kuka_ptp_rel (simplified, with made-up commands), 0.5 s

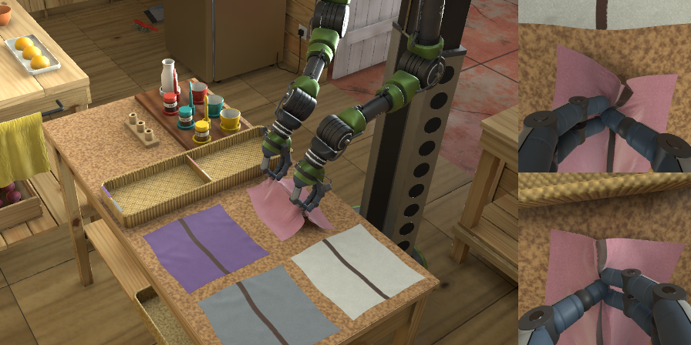R joints -52 20 57 -32 -48 -127, 450 179 66, -1 0 -100, -97 -24 1, 0, tips 0 -5 142, 12 5 144, -12 5 144. L joints 20 -13 96 9 -43 165, 416 334 66, -1 0 -100, 99 17 -1, 0, tips 0 6 142, 12 -5 144, -12 -6 145. Torso joints 806. Base. Camera 1007 1490 1183, -28 -74 -61, -94 34 3

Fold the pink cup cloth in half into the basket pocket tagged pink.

R: PTP_REL {A1 -0.10, A2 -1.57, A3 5.26, A4 0.88, A5 -2.70, A6 -1.76}
L: PTP_REL {A1 -0.09, A2 -0.42, A3 3.56, A4 -0.56, A5 -3.09, A6 0.82}
